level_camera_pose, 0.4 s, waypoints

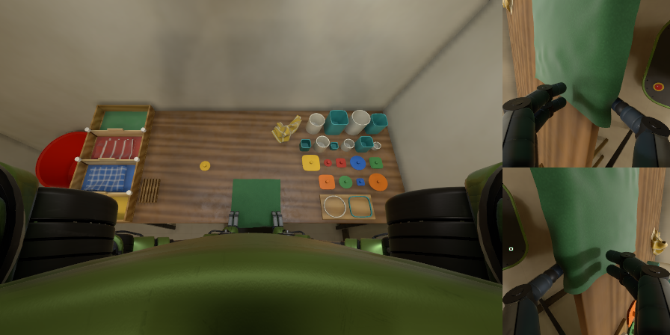R 111 982 113, -7 70 71, 3 -71 71, 56, tips 0 -37 145, 12 36 147, -12 36 147. L -74 982 114, 7 71 70, 2 70 -71, 56, tips 0 37 145, 12 -36 147, -12 -36 147. Base. Head 0 69. Camera 986, 0 93 36, 100 0 0
R528745278493570571503429571056t500500500i500500500m500500500 L482745278507571570502570429056t500500500i500500500m500500500 B500500500 E500500

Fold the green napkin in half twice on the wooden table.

R528738276493570571503429571056 L482738276507571570502570429056
